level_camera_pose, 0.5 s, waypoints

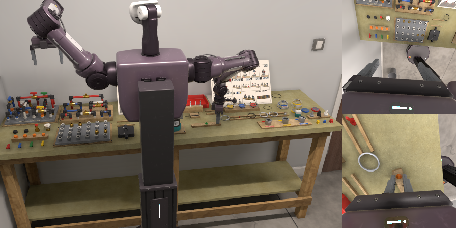R 292 1034 1786, 0 100 0, -10 0 -99, 20. L -584 567 1533, 0 100 0, 99 0 16, 110. Base. Camera 1064, 0 49 87, 100 0 0
R573758696500600500490500401020 L354642633500600500599500516110 B500500500

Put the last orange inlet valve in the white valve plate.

R573758696500600500490500401000
